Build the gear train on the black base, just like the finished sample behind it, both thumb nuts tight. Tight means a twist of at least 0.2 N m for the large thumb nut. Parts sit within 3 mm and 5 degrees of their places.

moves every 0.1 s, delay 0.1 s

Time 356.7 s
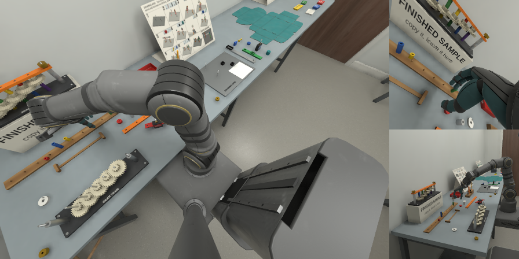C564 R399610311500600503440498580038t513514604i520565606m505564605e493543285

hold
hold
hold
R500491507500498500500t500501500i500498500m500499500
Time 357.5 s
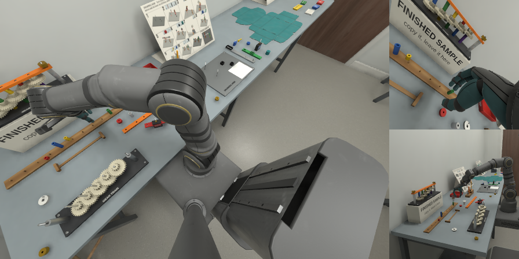C564 R398607316499600502437498578029t513518604i520559606m505560605e493543287

R495525559499491500500t500504499i499496499m500497499
R496531552499491500500t500501500i500499500m500499500
R497535541499492500500t500503499i500498499m500498499
R499532526499494500500t501508499i500496499m500496499
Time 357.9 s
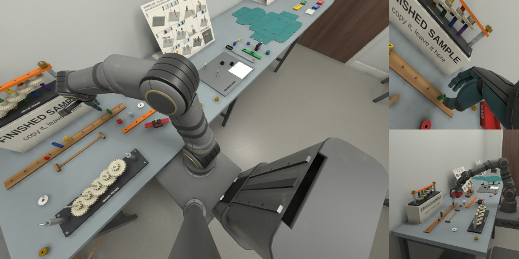C564 R396616334500600500429500570024t513520604i520556605m505557605e488545294

R500525514t500500501i500501500m500499500
Rt500499501m500501501
R500507502
hold
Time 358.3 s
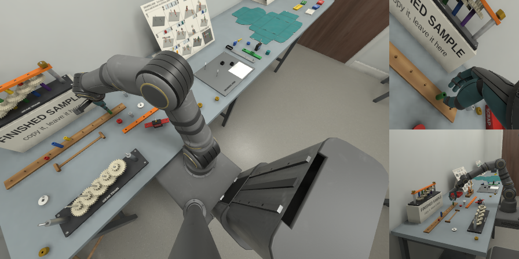C564 R396622338500600500427500568022t513522604i520557605m505556605e486546297

hold
hold
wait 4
R500513500
R501525499
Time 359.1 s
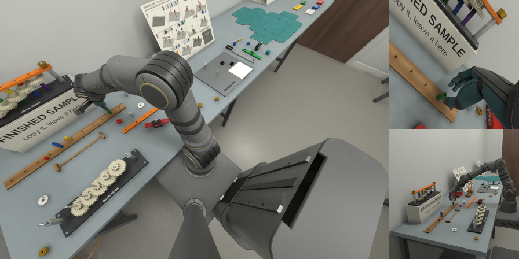C564 R396623338500600500427500568023t513521605i520557605m505557605e486547297

R501526499
hold
hold
hold
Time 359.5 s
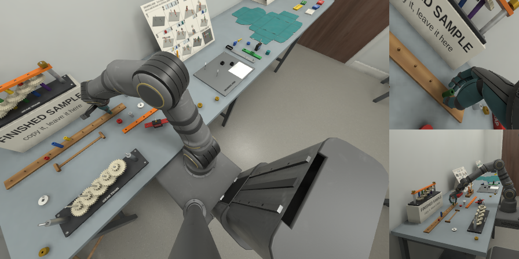C564 R396629337500600500427500568023t513521605i520557605m505557605e484548298

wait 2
Rt500503500i500497500m500497500
Rt500505500i500495500m500495500
Rt500505500m500494500
Rt500505500i500495500m500494500
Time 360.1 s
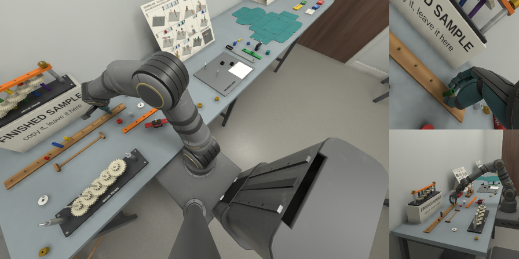C564 R396629337500600500427500568017t513524605i520554605m505554606e484548298

Rt500505500i500495500m500494500
Rt500504500i500495500m500494500
Ri500495500m500499500
Ri500499500m500498499
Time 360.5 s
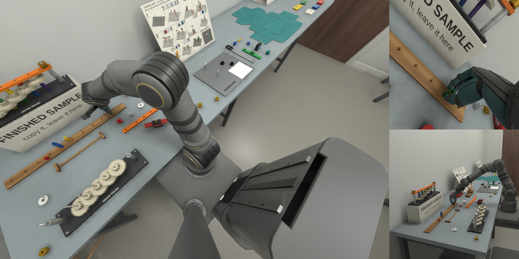C564 R396629337500600500427500568008t513528605i520549606m505549606e484548298

Rt500507498i499498499m500496498
Rt501511496i499497498m500494497
Rt500509497m500495497
R500494501i499495499m500495498
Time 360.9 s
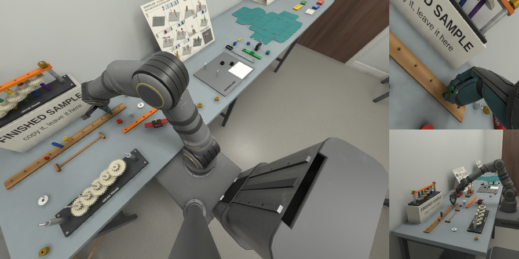C564 R396629337500600500427500568006t514530604i520549605m505548606e484548298

R500487499i499495499
R501474489
R503465476t500508498i499495498
R506465458500499500500m500495498
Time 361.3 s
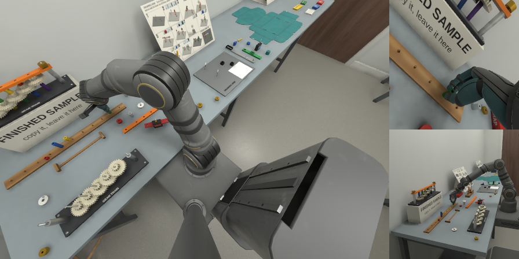C564 R396626337500600500427500568006t514530604i520549606m505548606e485547297

R508472443t500509497
R509479434t500510497
R509483429500499500500t500511496m500495497
R509484428t500511496i499495498m500494497
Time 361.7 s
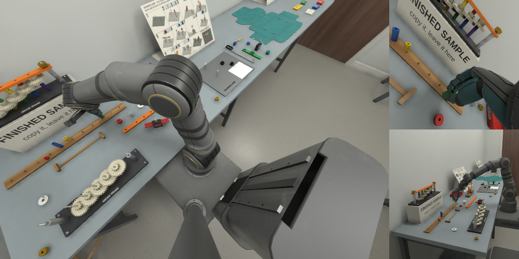C564 R398616319500600500426500568006t514530605i520548605m505548606e493543287

R510484428500499500500
R510484428
R510484428499498499500
R509484428
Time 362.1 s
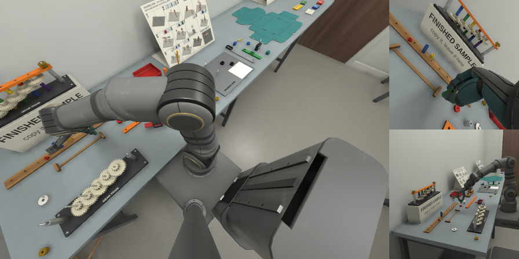C564 R401611297499600501426499567006t514530604i521548605m506548605e499542281

R509484428
R510485428
R510485428500499500500
R510485428
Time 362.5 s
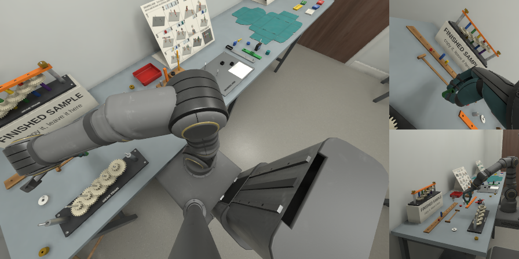C564 R404607274500600500425500566006t514530604i521548605m506548605e500542279

R509486429500498500500
R508495436
R507506447
R505513465
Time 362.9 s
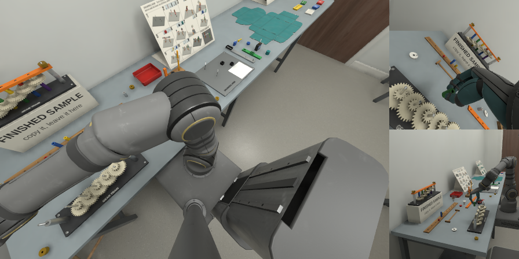C564 R407603253500600501424499565006t514530604i521548605m506548605e493543279

R503514482
R501510493
hold
hold
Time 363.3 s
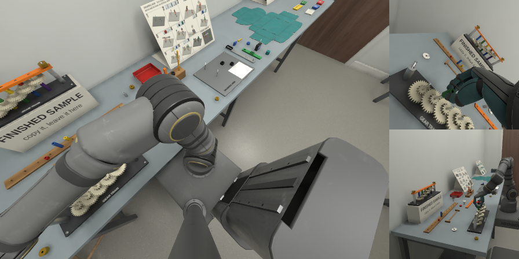C564 R408607246500600501424500565005t514530604i521548605m506548605e490544279

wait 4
R500499502
hold
hold
R500499502
hold
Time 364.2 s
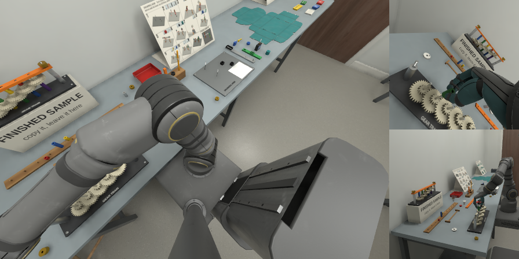C564 R408608246500600500424500565005t514530604i521548605m506548605e490544279

hold
R500500502501500500500
R500502502503500500500
R500503501504500500500
R500505501
R501505501
